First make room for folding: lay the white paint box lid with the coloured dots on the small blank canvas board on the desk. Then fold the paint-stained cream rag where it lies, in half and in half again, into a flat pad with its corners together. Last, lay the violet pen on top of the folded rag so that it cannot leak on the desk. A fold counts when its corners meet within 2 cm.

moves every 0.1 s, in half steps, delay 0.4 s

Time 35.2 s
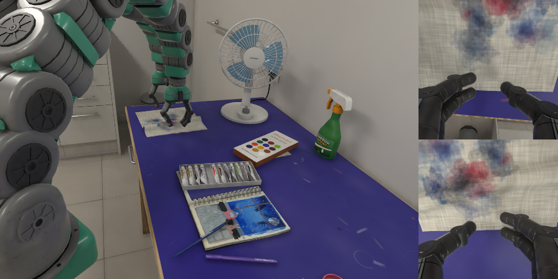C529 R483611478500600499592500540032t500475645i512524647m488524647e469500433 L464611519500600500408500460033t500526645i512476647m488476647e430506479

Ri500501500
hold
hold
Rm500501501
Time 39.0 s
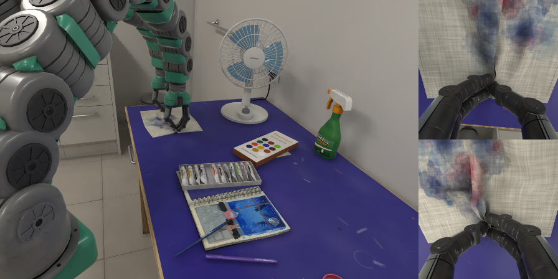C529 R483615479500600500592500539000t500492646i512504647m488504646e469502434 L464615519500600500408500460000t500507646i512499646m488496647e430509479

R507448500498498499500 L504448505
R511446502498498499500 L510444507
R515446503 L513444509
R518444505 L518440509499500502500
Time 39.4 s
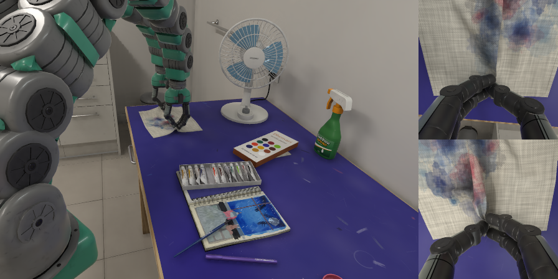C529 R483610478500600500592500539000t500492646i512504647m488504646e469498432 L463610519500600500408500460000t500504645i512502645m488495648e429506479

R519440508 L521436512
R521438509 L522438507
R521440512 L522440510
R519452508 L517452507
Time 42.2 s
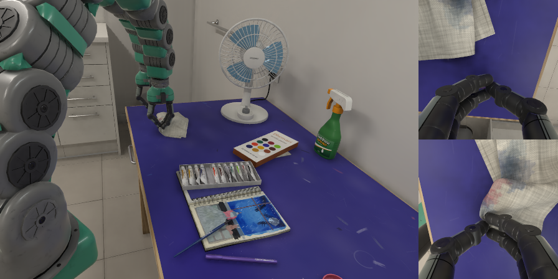C529 R468611471500600500592500540000t500492646i512504647m488504646e457494430 L448611513500600500408500460000t500505643i512498645m488497646e419498477

Li500501500
hold
hold
Li500501500
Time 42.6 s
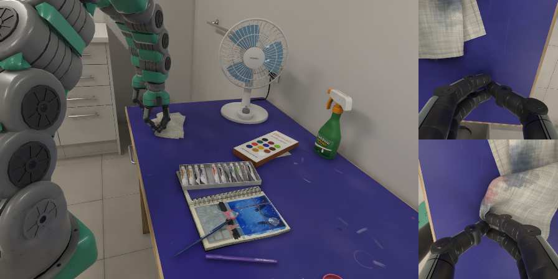C529 R466613470500600500592500540000t500492646i512504647m488504646e455496430 L446613512500600500408500460000t500506643i512495646m488498645e417499478

Li500501500
hold
Li500501500
Li500502500
hold
hold
hold
hold
hold
Lt500499500i500502499
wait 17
Lm500501500
hold
hold
hold
hold
hold
hold
hold
hold
hold
hold
hold
Lt500499500
hold
hold
hold
hold
hold
hold
hold
hold
hold
R502498497 L500490500t500501500i500499500m500498500
R506498494 L500480500t500515503i500485502m500484503
R510498492 L500472500t500532503i500468502m500467503
R511498491 L502468501t500535502i500465501m500464501
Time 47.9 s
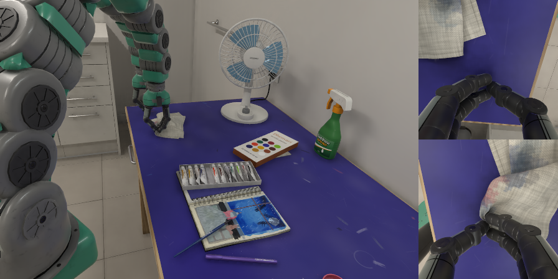C529 R466613470500600500592500540000t500492646i512504647m488504646e455496430 L446613512500600500408500460000t500506644i512497646m488498646e417499478

R510496488 L504464501t500529499i500475499
R510496488 L510466499500498500500t500516498i500483498m500482498
R513496487 L517470497500496500500
R513498487 L523476494500496500500t500502499i500494499
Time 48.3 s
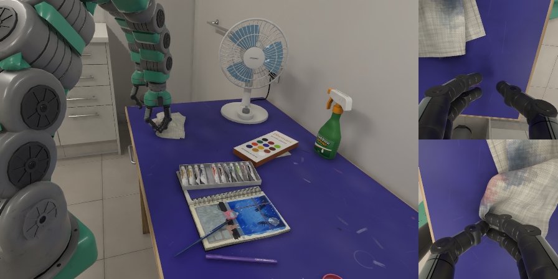C529 R467612469500600500592500540000t500492646i512504647m488504646e456495429 L446609512500600499408500460032t500527647i512477649m488478649e416497477

R512496486 L529484493500494500500
R512496486 L532492495500492500500
R513496487 L534496496500492500500
R514496490 L533496493500494500500t500499500
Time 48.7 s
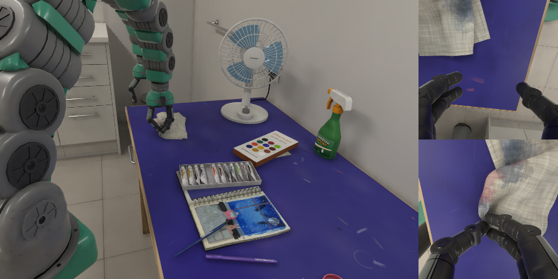C529 R470611467500600500592500540000t500493646i512504647m488504646e458494427 L448602512500600500409500459076t500548645i512456647m488455647e416492475

R514494490 L534498492500494500500
R512494489 L534500492500494500500
R511496491 L532500492500494500500
R510496492 L530500494501494498500
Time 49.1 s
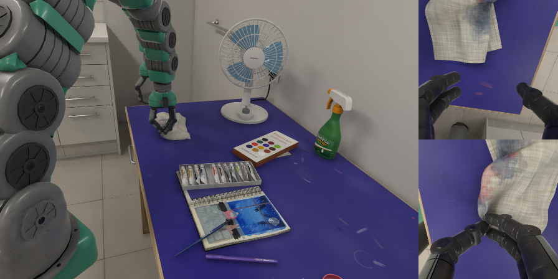C529 R473611464500600500592500540000t500493646i512504647m488504646e460492426 L455600511500600500411499454077t500548645i512454647m488454647e421492473

R509496494 L528500494501494498500
R508496496 L523500494500494500500
L514500497
hold
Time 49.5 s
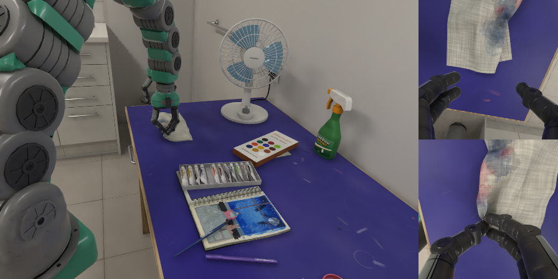C529 R475610461500600500592500540000t500493646i512504647m488504646e462491424 L462600509499600499413499450076t500547645i512454647m488454647e426494471

L500500500
hold
L499502497t500497500i500503500m500502499
L499514490501496498500t500495500i500505500m500504499
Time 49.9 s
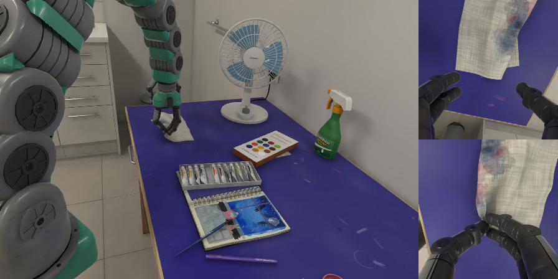C529 R476609460500600500592500540000t500493646i512504647m488504646e463490423 L466600508500600500415499447076t500547645i512454647m488454647e430495470

L500530478501494498500t500495500i500505500m500505500
L499544473500492500500i500502500m500502500
L501550477501492498500t500489500i500508500m500509500
L500550486t500497500i500503500m500502500
L498544492t500501500i500501500
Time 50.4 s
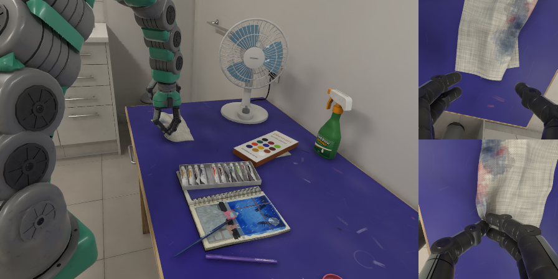C529 R476609461500600500592500540000t500493646i512504647m488504646e463490423 L466601507500600500416500446072t500545645i512456646m488456646e430495470

L500532500i500498500
L502520501
L502510501
L500506500
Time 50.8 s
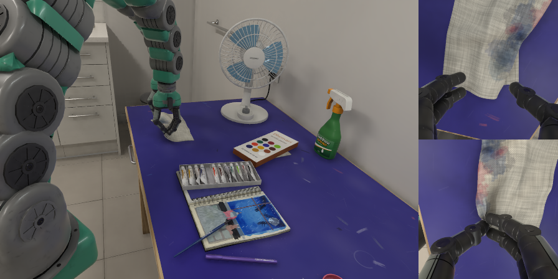C529 R476609461500600500592500540000t500493646i512504647m488504646e463490423 L466611502501600500418501443058t500537645i512462647m488462646e431499469

Li500498500
Lt500500501
Lm500498501
Lt500504501i500494501m500495501
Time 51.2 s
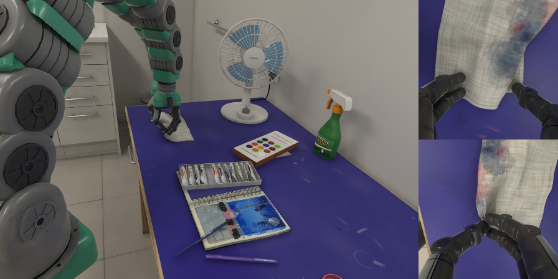C529 R476609461500600500592500540000t500493646i512504647m488504646e463490423 L466615502501600501418501443063t500541645i512461646m488461646e432502469

L497504501500502500500t500511500i500488500m500488500
L497504501500504500500t500519500i500481500m500480500
L497504501t500526498i500475498m500474498
L497502501500504500500t500526497i500472496m500471496
L496502502500504500500t500527494i500472494m500472494
L496502502500504500500t500516497i500488500m500487499
L497500501500504500500t500503501i500500502m500500502
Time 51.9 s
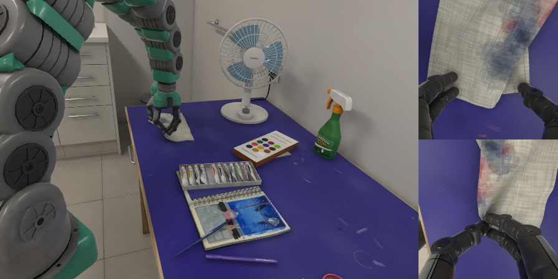C529 R476609461500600500592500540000t500493646i512504647m488504646e463490423 L466615502501600500417501444090t500554646i512447647m488447647e432502470

L497500501500504500500t500495504i500507504m500507504
L497502501500504500500t500494504i500506503m500506503
L497504501500504500500t500496502
L497504501500506500500t500495502i500503501m500504501
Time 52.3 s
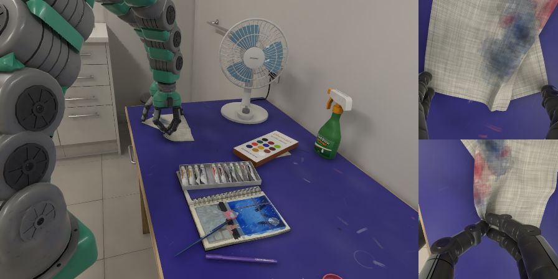C529 R476609461500600500592500540000t500493646i512504647m488504646e463490423 L465616503500600500416501446126t500582641i512418643m488418643e432503470

L494504501t500495502i500504501m500504501
L494504501500504500500t500495502
L497504501500504500500i500503501m500503501
L497506501501506498500
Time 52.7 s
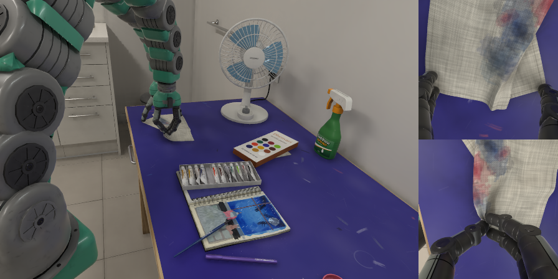C529 R476609461500600500592500540000t500493646i512504647m488504646e463490423 L465616503500600500414501449126t500578644i512423646m488423646e431502470

L497504501501506498500t500496501
L496504499
L496504499500504500500m500501501
L497504501500506500500
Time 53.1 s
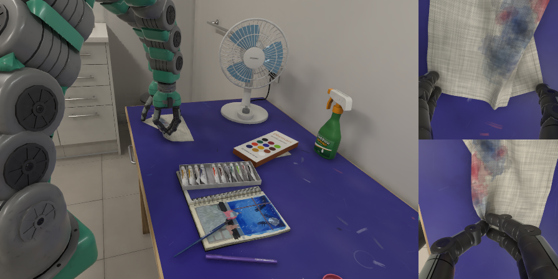C529 R476609461500600500592500540000t500493646i512504647m488504646e463490423 L464616503500600500413500451126t500576645i512426646m488426646e431502470

L497506501t500499501
L497506501501504498500
L496506499500506500500
L496506499500506500500t500499501i500501500
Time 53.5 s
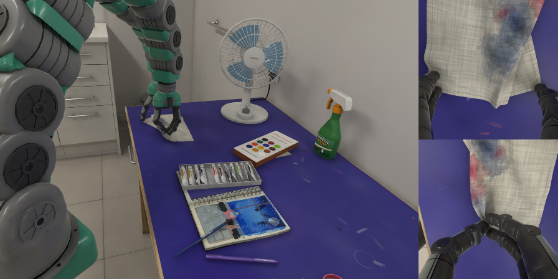C529 R476609461500600500592500540000t500493646i512504647m488504646e463490423 L463616503500600500411500454126t500573646i512426647m488426647e430502471

L496506499t500499501i500500499m500501500
Li500499500m500501500
Lt500499500i500499500
L498506499501502498500
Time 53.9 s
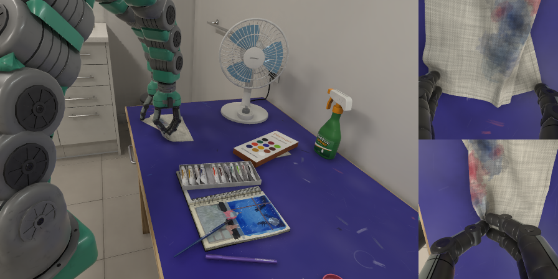C529 R476609461500600500592500540000t500493646i512504647m488504646e463490423 L463616503500600500410500457126t500574646i512427647m488426647e430502471

Lt500500501
Lt500500501
Lt500499500
Lm500500501
Lt500497500i500502500m500502500
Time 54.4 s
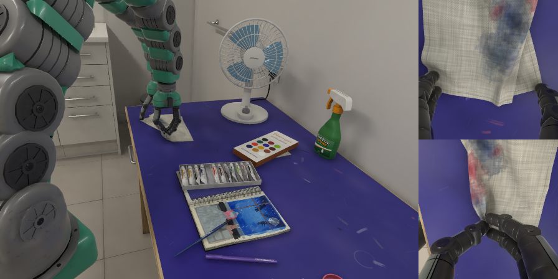C529 R476609461500600500592500540000t500493646i512504647m488504646e463490423 L462616503500600500409500458126t500575646i512426646m488426647e430502471

R505498503 L500496500t500492500i500508500m500508500
R512494508 L500484500t500487500i500512500m500512499
R517490511 L499470497t500488500i500512500m500511500
R517490511 L499462497t500491500i500511500m500511500
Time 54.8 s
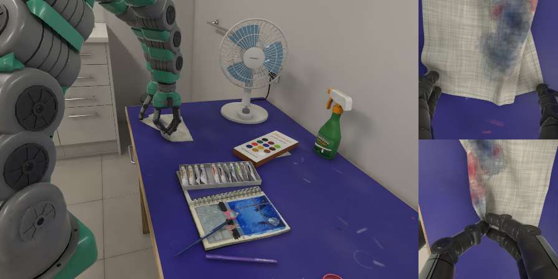C529 R476609461500600500592500540000t500493646i512504647m488504646e463490423 L462616503500600500409500458126t500576645i512426646m488426647e430502471

R515490510 L499468502t500493500i500512500m500512500
R515492510 L498482503t500494500i500512500m500511500
R517492511 L498488503500498500500t500494500i500511500m500511500
R517490511 L498488503t500494500i500505500m500505500
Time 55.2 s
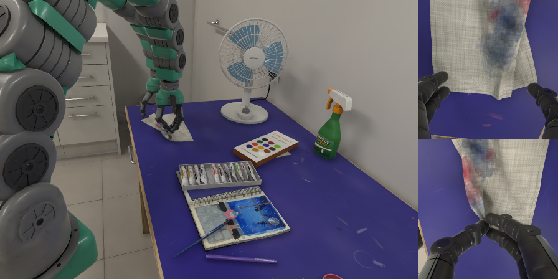C529 R479607463500600500592500540000t500493646i512504647m488504646e465490423 L462610503501600501409501458104t500562646i512440647m488440647e428498469

R517490511 L498486503499498502500t500492500i500504500m500505500
R517490511 L497488505497498501500t500491500
R517492511 L497488505498496499500t500495501i500508500m500508500
R517492511 L496488502t500502500i500501500m500501500
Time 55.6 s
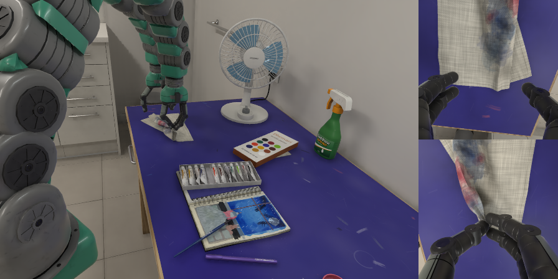C529 R482606465500600500592500540000t500493646i512504647m488504646e467490424 L462607504501600501409501458086t500555646i512453647m488452647e427496469

R510496507 L497490501t500499500
R503498502 Lt500498499
hold
hold
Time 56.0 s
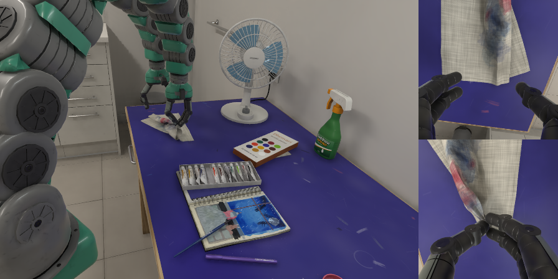C529 R486603467500600500592500540000t500493646i512504647m488504646e469490424 L461604505501600500410501456072t500547646i512457647m488458647e426494470

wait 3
L501512491500492500500t500499500i500501500m500501500
L500524481500486500500
L499534476500484500500
L499540480500486500500
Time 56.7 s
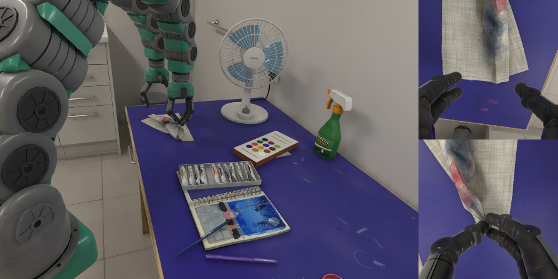C529 R487603468500600500592500540000t500493646i512504647m488504646e470490425 L461603505501600500410501456073t500546645i512456647m488456647e426494470

L499540487500490500500
L498534496
L500524500
L500516500
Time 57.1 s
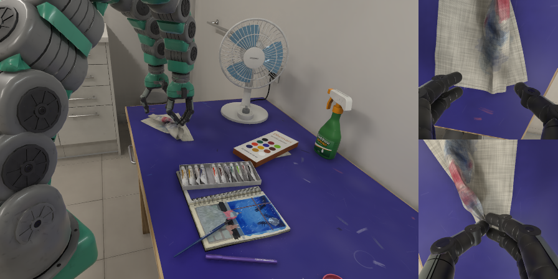C529 R487603468500600500592500540000t500493646i512504647m488504646e470490425 L461609501501600500415501447072t500545645i512456647m488456647e427495468

L500510500
hold
hold
Lt500502500i500497500m500497500
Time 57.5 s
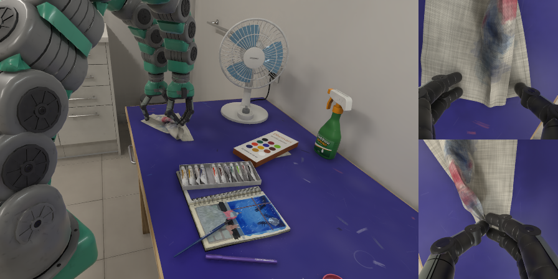C529 R487603468500600500592500540000t500493646i512504647m488504646e470490425 L461615500501600500417501445071t500545645i512456647m488457647e428500469

L502504501500502500500t500509500i500491500m500491500
L505504503t500516500i500483500m500483500
L506506502500502500500t500521499i500477499m500476499
L506504502500504500500t500526497i500473497m500473497
L506504502t500522496i500474495m500473494
L506504502500502500500t500515497i500489499m500488498
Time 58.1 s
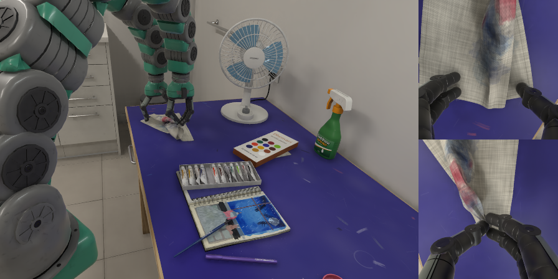C529 R487603468500600500592500540000t500493646i512504647m488504646e470490425 L461615500501600500416501446081t500550645i512452647m488452647e429500469

L506504502500502500500t500503501i500502502m500501502
L506504502500504500500t500497503m500508504
L506504502t500494503i500506502
L504506501500502500500t500492503i500505502m500505502
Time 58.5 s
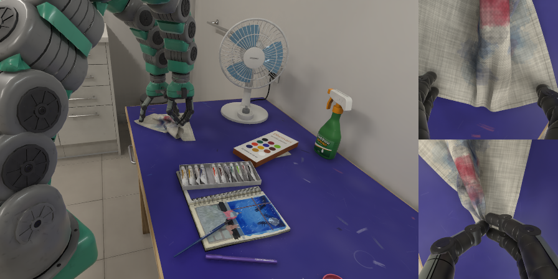C529 R487603468500600500592500540000t500493646i512504647m488504646e470490425 L462616501501600500415501447126t500578643i512420644m488419643e430501469

L504506501500504500500t500492504i500504502m500505502
L507506500t500492504i500504502m500505502
L507506500500504500500t500492504
L506506502t500491504i500503501m500504502
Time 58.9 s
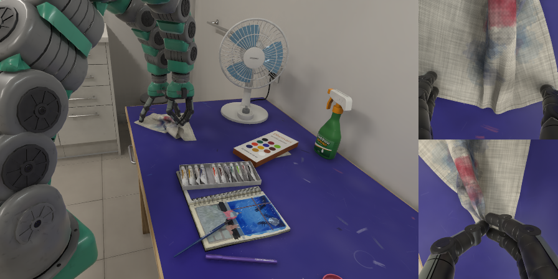C529 R487603468500600500592500540000t500493646i512504647m488504646e470490425 L464616501501600500414501448126t500580643i512424646m488423646e431502470

L506506502t500491503m500504501
L506506502500504500500t500491503
L506504502t500491503
L508504503501504498500i500501500m500501501
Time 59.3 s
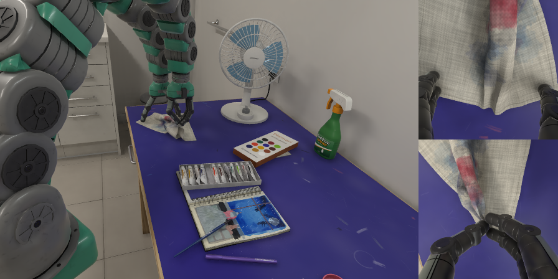C529 R487603468500600500592500540000t500493646i512504647m488504646e470490425 L465616501501600500413501450126t500578644i512426647m488426647e431502470

L508504503
L508504503501504498500t500494502i500500499
L508504503t500495502m500500499
L508502503i500498499
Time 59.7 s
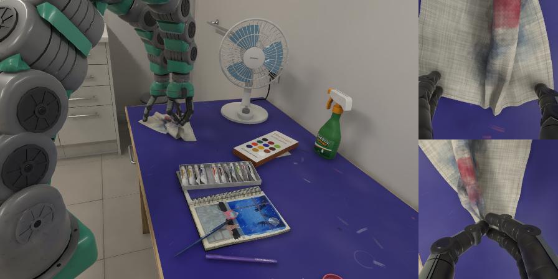C529 R487603468500600500592500540000t500493646i512504647m488504646e470490425 L466616502501600500412500452126t500574646i512428647m488428647e432502470

Li500498500m500499500
Lt500497501i500498500m500498500
hold
Lt500498501
